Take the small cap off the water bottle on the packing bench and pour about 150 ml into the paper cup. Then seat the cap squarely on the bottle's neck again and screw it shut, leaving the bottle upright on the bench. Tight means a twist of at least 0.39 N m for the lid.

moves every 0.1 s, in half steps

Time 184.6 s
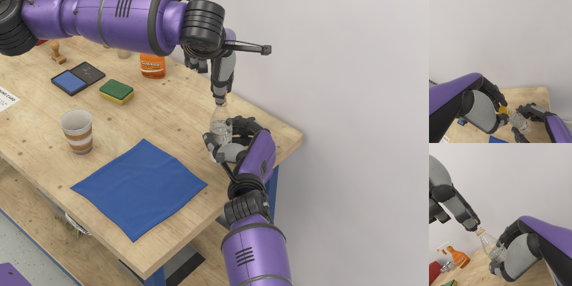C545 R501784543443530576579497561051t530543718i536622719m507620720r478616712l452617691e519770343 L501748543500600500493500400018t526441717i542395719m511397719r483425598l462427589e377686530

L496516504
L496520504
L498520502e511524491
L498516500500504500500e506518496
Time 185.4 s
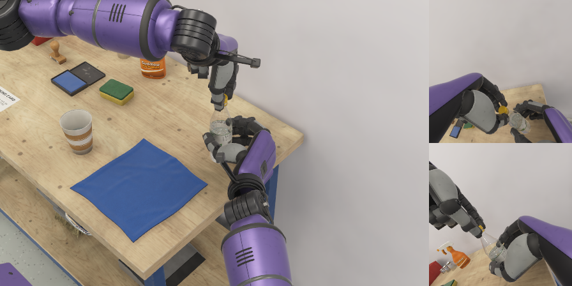C545 R501785543443530576579496561051t530543718i536622719m507620720r478616712l452617691e519770343 L501754545500600501477501403018t527440717i542395719m511397719r483425598l462427589e373688538

L494498500498540500500
L496498498498536498500t504461485i495524491
Rt501544486l500499500 L498498500498528498500
L498498498498516498500e493516516
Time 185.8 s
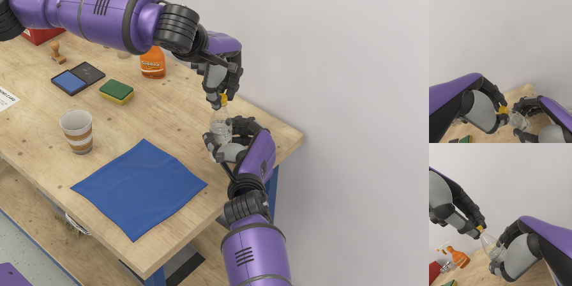C545 R501784543443530576579496561051t530543718i536622719m507620720r478616712l452617691e519770343 L500754545500600501454501411018t527440717i541394719m511397719r483425598l462427589e366689548

L496498498498506500500
L496498498498502500500
L498498498
hold
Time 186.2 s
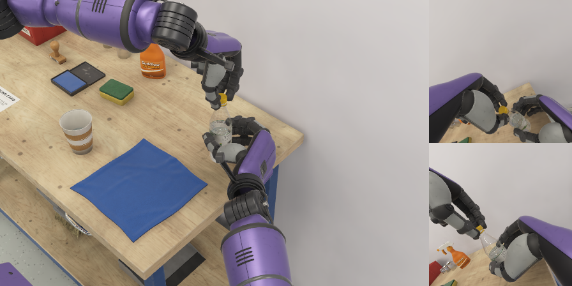C545 R501784543443530576579496561051t529543718i536622719m507620720r478616712l452617691e518770343 L500754545500600500452500412018t527440717i541394719m511397719r483425598l462427589e365688550

hold
hold
hold
hold
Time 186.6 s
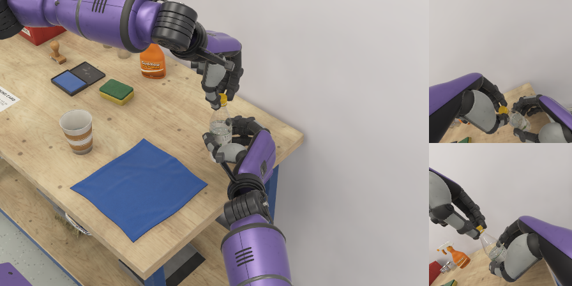C545 R501784543443530576579496561051t529543718i536621719m507620720r478616712l452617691e518770343 L500754545500600500452500412018t527440717i541394719m511397719r483425598l462427589e365688550

hold
hold
hold
hold
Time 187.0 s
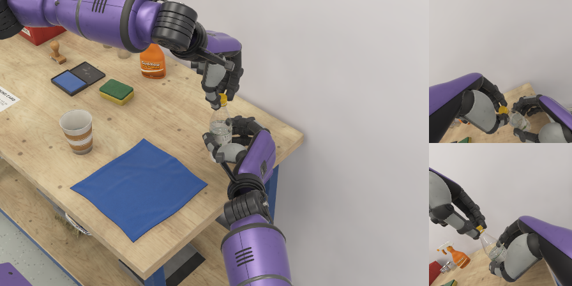C545 R501784543443530576579496561051t529543718i536621719m507620720r478616712l452617691e518770343 L500754545500600500452500412018t527440717i541394719m511397719r483425598l462427589e365688550

L498498498500512500500
L498498498500526500500
L496498500500544500500
L496500502498562498500t503462486i496525491e459528557
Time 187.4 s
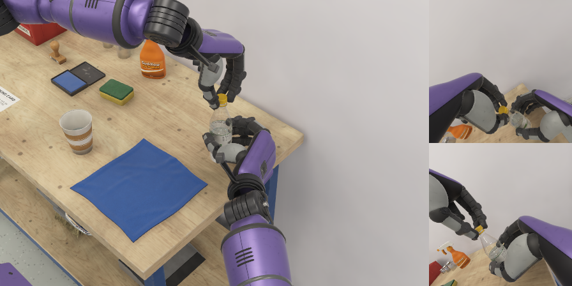C545 R501785543443530576579496561051t529543718i536621719m507620720r478616712l452617691e518770343 L500754545499600501431500427018t527440717i541394719m511397719r483425598l462427589e361690555

L496500502498570498500e451528559
L494498502496570498500
L496498502496568496500e471556546
L496500502496562496500
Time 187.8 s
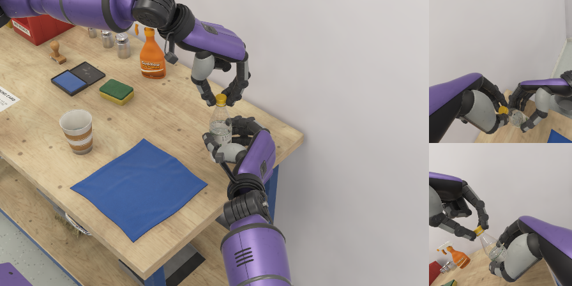C545 R501785543443530577579496561051t529543718i536621719m507620720r478616712l452617691e518771343 L500754545498600502404499473018t526441717i542395719m511397719r483425598l462427589e351694566

L496498502496558496500
L498500502496558496500
L498500502496556498500e516556497
L496498502496554498500
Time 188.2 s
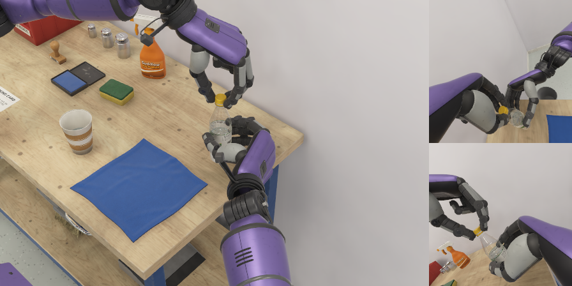C545 R501784543443530577579496561051t529543718i536621719m507620720r478616712l452617691e518771343 L500754546499600501402499518018t526441717i542396719m511397719r483425598l462427589e350703569

L498500502496552498500t503476492i497514495m499510496
L498500500498546498500t500496499i499502499m500502499
L498500500498534500500t500501500i500499500m500499500l500500501
L498498498500518502500t500502500i500498500m500497500l500500501
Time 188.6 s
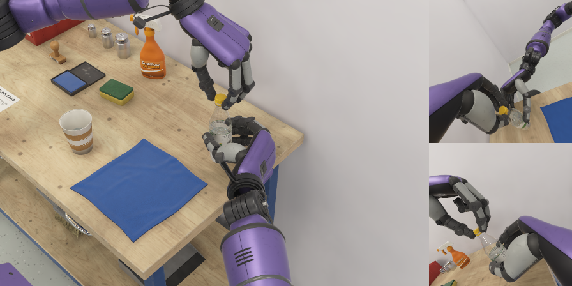C545 R501784543443530576579496561051t529543718i536621719m507620720r478616712l452617691e518771343 L500754546501600499412501548022t526443717i542393719m511395719r483425598l461427589e355710566

Lt500503500i500497500m500497500l501500500
L498498498502492500500t500506500i500494500m500492500r500501502l501501502
L498500498502478500500t500510500i499488500m500486500r499500506l500501503e498496500
Re505490520 L498498498500460500500i499489500r500502508l501503509
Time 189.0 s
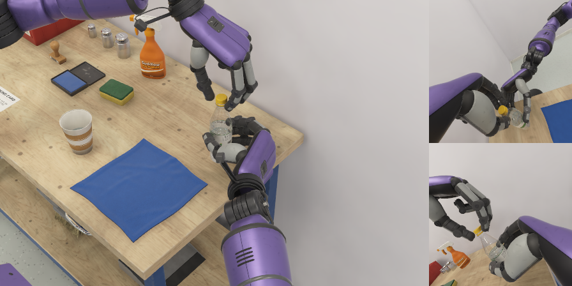C545 R501785543443530576579496561051t530543718i537621719m507620720r479616712l452617691e519771343 L500755546499600500408499538040t526451717i542384719m511384719r482425602l461428592e355708566

L498496496500446500500i499495500m500495500r500502505l501502506
L498488494500442498500i500501500r500505507l502504506
L496496496502442498500r500502508l502502505
L498498496502442498500r500502508e510494491
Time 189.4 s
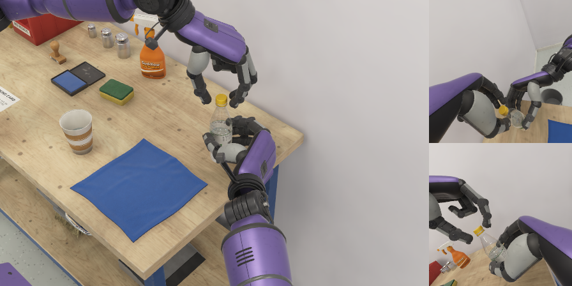C545 R501785543443530576579496561051t530543718i536621719m507620720r479616712l452617691e519770343 L500754546500600499400500493045t526454717i542383719m511382719r483429612l463433600e348700570

L500496496502442500500r500500504l501500503
L500496494502440502500r500500503l500500503
L500496494502438502500l500499502
L500496492502434504500l500499502
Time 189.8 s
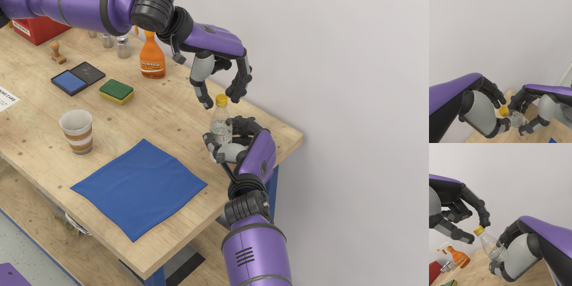C545 R501785543443530576579496561051t529543718i536621719m507620720r479616712l452617691e519770343 L501754545502600498415501447045t526454717i542383719m511382719r483429616l463432604e351694566

L500498494504428504500e575474421
L502496494504422504500
L502496492504418506500
L500496494504420506500e603502374
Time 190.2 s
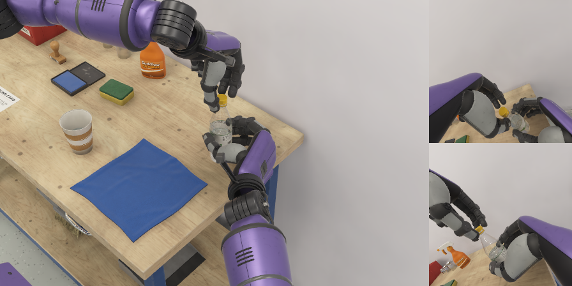C545 R501785543443530576579496561051t529543718i536621719m507620720r479616712l452617691e519770343 L501754545502600498462499407045t526454717i542383719m511382719r483429616l463432604e364689551

L500498492504434506500
L498496492504452506500
L496498496504474506500
L498500498504490504500
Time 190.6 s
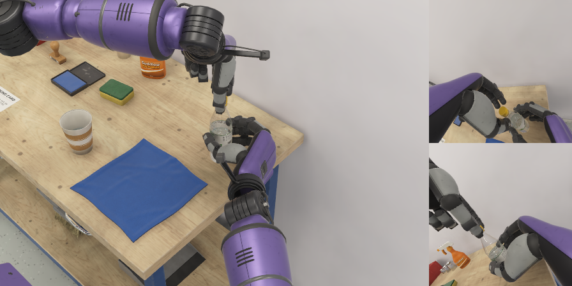C545 R501785543443530576579496561051t529543718i536621719m507620720r479616712l452617691e519770343 L501753545500600498493498400045t526454717i542383719m511382719r483429616l463432604e376689533

hold
L498500496504500500500
hold
hold
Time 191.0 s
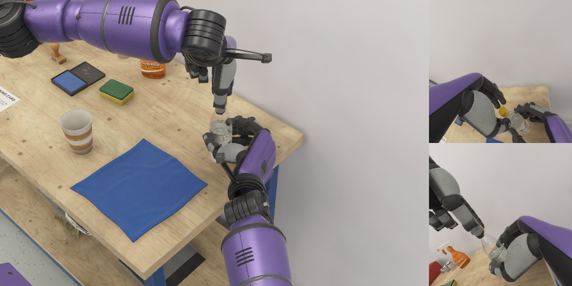C545 R501785543443530576579496561051t529543718i536621719m507620720r479616712l452617691e519770343 L501754545500600500494500400045t526454717i542383719m511382719r483429616l463432604e377689532

hold
hold
hold
hold
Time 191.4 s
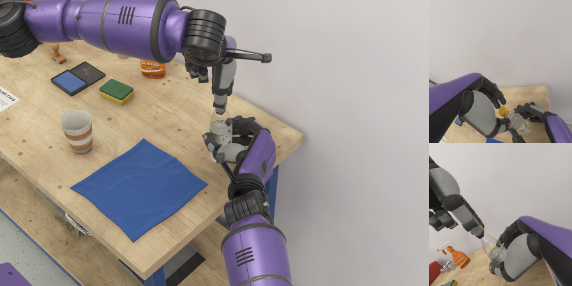C545 R501785543443530576579496561051t529543718i536621719m507620720r479616712l452617691e519770343 L501754545500600500494500400045t526454717i542383719m511382719r483429616l463432604e377689532

L498498496500502500500t500496500i500504500m500505500
hold
L498498496500502500500i500504500m500505500
L498498496500502500500t500497500i500504500m500505500
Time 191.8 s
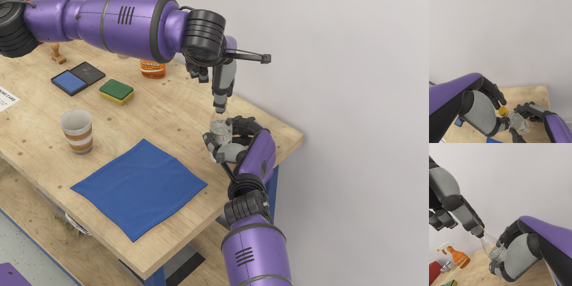C545 R501785543443530576579496561051t529543718i536621719m507620720r479616712l452617691e519770343 L501754544500600500492500400036t526450717i542387719m511387719r483429616l463432604e377689532

L498498498500502500500t500497500i500504500m500505500
L498498498500502500500i500504500m500505500
Lt500497500i500504500m500505500
Lt500497500i500504500m500505500
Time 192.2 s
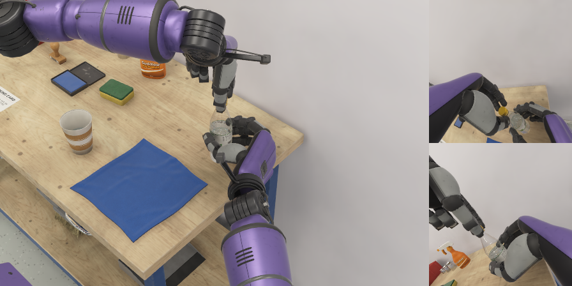C545 R501785543443530576579496561051t529543718i536621719m507620720r479616712l452617691e519770343 L501753544499600501491500400028t526447717i542392719m511393719r483429616l463432604e377689532

L498498496500502498500t500496500i500504500m500501500
L498500496500506498500t500496500i500504500
L496500498498518500500t500501500i500505500
L496500498498534500500t500494498i499503499m500505498r500500499l501500499e482506537
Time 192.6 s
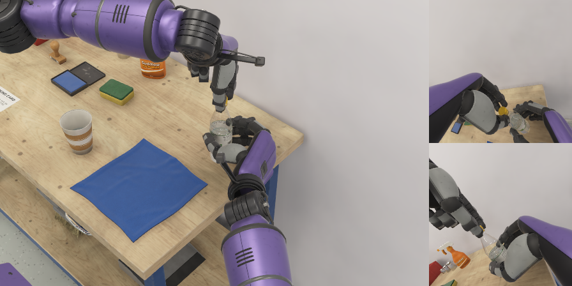C545 R501785543443530576579496561051t529543718i536621719m507620720r479616712l452617691e519770343 L501754544500600501481501402024t527445718i542396720m511394719r483429616l463432604e375688536

L496500500498556500500t502478493i498510496m499513495r500500495l501499496
L494498498498574500500t503462487i497516494m499519492
L494498500496584498500t504459485i497519493m499520491r500500495l501499496e432530598
L494498500494588498500i496519493r500500495l501499496e427532593
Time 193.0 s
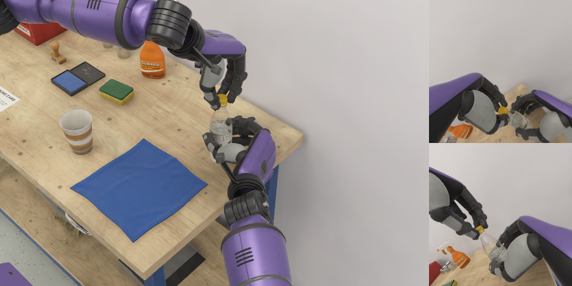C545 R501785543443530577579496561051t529543718i536621719m507620720r479616712l452617691e518770343 L501754544498600502431500428019t527441717i542396719m510396719r483429611l463431599e362688553

L494498500494580496500t503461485m499520491r500500495l501499496e440536576
L496498500494570496500r500499495l501499496
L496498500494564496500i497520493r500499495l500499496
L496498500494560496500
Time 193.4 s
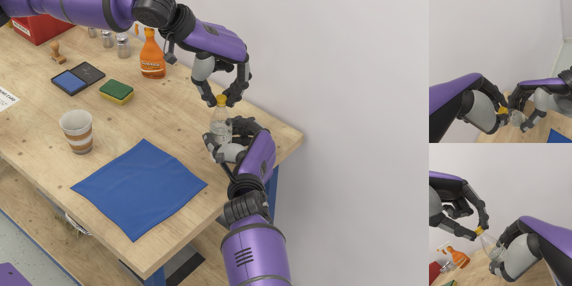C545 R501785543443530577579496561051t529543718i536621719m507620720r479616712l452617691e518771343 L501754544498600502403499475018t527441717i542397719m510396719r483429604l463429594e351693566

L496498502494558496500r499499495l500499496e491564523
L496498502494556496500
L496498500496556496500t502461485r499499496l500499497
L496498500496556498500r500498497l500499498
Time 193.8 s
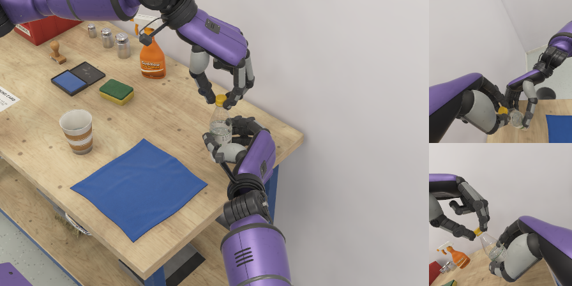C545 R501785543443530577579496561051t529543718i536621719m507620720r479616712l452617691e518771343 L500754545500600501402500521018t527441717i542397719m510396719r483428600l462428590e350703569

L498498500496554500500t502468489i496515495m500516493r500498498
L498498498498546500500t501488497i499506499m500506498r500500501l500500501
L498498496498534500500t501500500i500499500m500499500r500501502
Re505492520 L496498498500518500500t500502500i501498500m500498500l501501501e538506466
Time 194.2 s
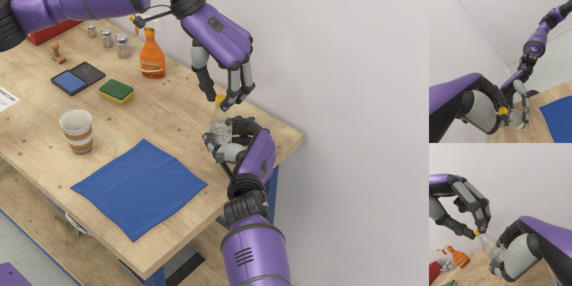C545 R501785543443530577579496561051t529543718i536621719m507620720r479616712l452617691e518770343 L500754545501600499414501551022t527444717i542396719m510395719r483428600l461428591e356710565

Lt500502499i500497499m500497499
L498498498500488502500t500503500i500496500m500496500
L498498496500476500500t500510500i500488500m500488500r500501503l501503504
L498496498500460500500t499509500i499489500m501487500l502504505
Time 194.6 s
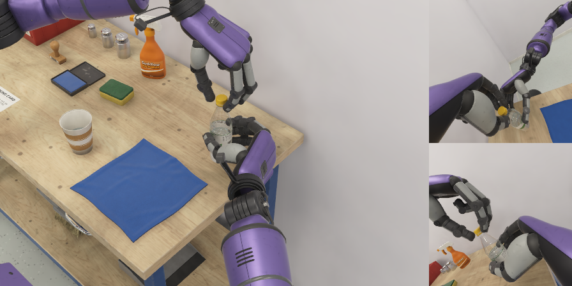C545 R501785543443529576579496561051t530543718i536621719m507620720r479616712l452617691e518771343 L500754545500600500409500541037t527450717i543387719m510386719r483429602l462430593e355708566

L498496498502446500500t499506500i499492500m501492500r500501510l501502509
L498496496502442498500m501499500l501501507e485474509
L498496496502444498500t500500501r500501505l501501505
L498494496500444498500r500500504l500500503
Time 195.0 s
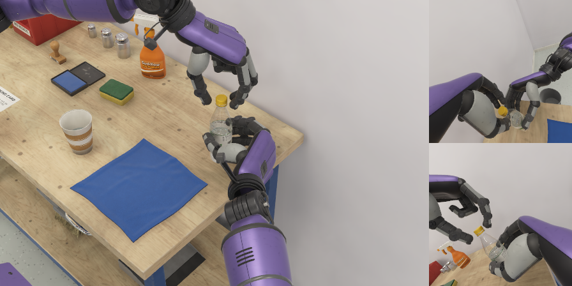C545 R501785543443530576579496561051t529543718i536621719m507620720r479616712l452617691e519770343 L500754545500600500400500497045t526454718i542382719m511382719r483430611l463432601e349700570

L498496498500444500500r500500504l500500503e519496483
L498498496502440500500e538516474
L500498494502434502500r499500503l501500502
L500500494502430504500
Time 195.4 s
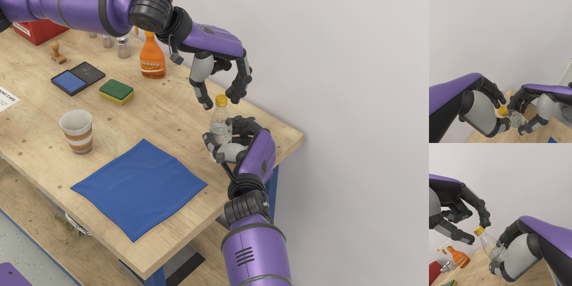C545 R501785543443530576579496561051t529543718i536621719m507620720r479616712l452617691e519770343 L501754545502600498414501448045t526454718i542382719m511382719r483430615l463432604e351698567

L502498494504426506500
L500498494504430506500
L500498494504446506500
L498498496504464506500
